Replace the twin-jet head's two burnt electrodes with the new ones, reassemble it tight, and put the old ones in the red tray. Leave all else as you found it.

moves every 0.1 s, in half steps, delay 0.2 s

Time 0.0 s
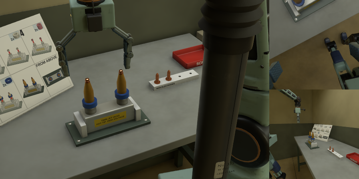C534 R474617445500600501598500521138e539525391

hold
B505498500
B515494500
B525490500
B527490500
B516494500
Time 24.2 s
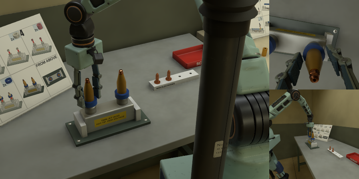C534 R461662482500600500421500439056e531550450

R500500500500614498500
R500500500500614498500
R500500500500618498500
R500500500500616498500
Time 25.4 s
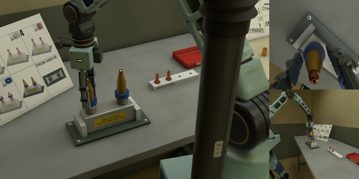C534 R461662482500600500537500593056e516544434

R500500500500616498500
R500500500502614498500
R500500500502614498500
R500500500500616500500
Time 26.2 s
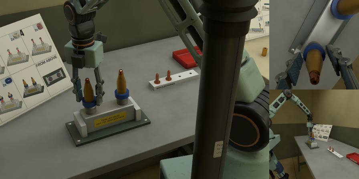C534 R461661482500600500585500447056e507544424

R500500500502616498500
R500500500502614498500
R500500500500614500500
R500500500500614500500
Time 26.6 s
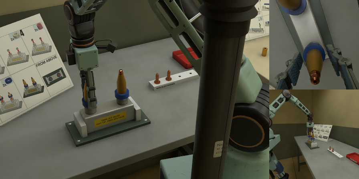C534 R461661482500600500513500401056e501546419

R500500500500614498500e469516471
R500500500500608498480
R498500500502568498500
R500500500
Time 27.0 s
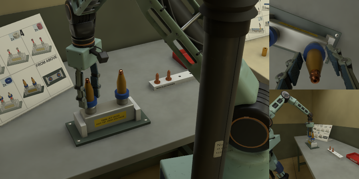C534 R461662482500600499433499425056e496549414

R502502500500502500500
hold
hold
R500502500500492500500
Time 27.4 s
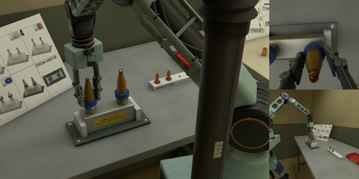C534 R461661482500600500420500440045e495549413

R500502500500452500500
R500502500500406500500
R502502500498386500500
R502500500498386500500
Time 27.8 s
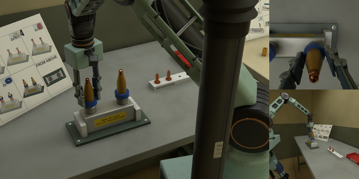C534 R461661482500600500437500422045e497548415

R502500500498384502500
R502500500498384502500
R502500500498384500500
R502500500498386500500
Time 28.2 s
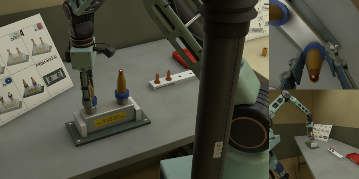C534 R461661482500600501520500402045e503545420

R502500500498384502500
R502500502498382500500
R500500502498382500500
R500498502498386502500
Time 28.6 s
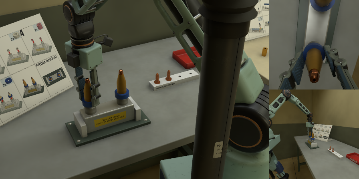C534 R461661482500600501588500452045e508544425

R500498502498386502500
R500498500498384502500
R500498500498382502500
R500498500498386502500
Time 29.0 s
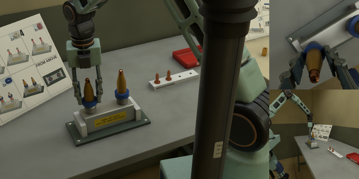C534 R461661482500600501593500536045e513544430

R500498500498384502500
R498496500498382502500
R498496500498384502500
R498496500496384502500
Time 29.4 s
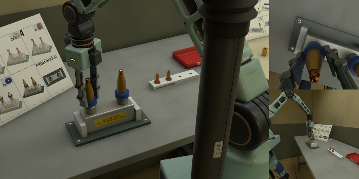C534 R461661482501600501532499595045e518544435

R498496500496384502500
R498496500496384502500
R498496500498384502500e519508523
R498494500498384502500
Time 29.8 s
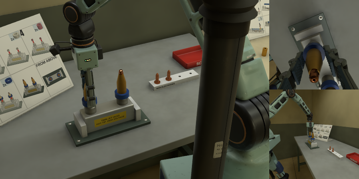C534 R461661482500600501448499586045e523545440

R498494498498384500500
R498494498498384502500
R498494498498386502500
R500494498498384502500
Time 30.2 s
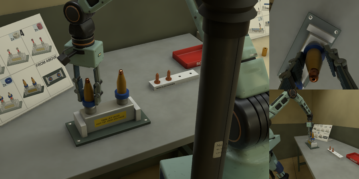C534 R461661482500600500401500515045e528547445

R500492498498384502500
R500498500500390502500
R500500500500432502500
R500496500500476500500
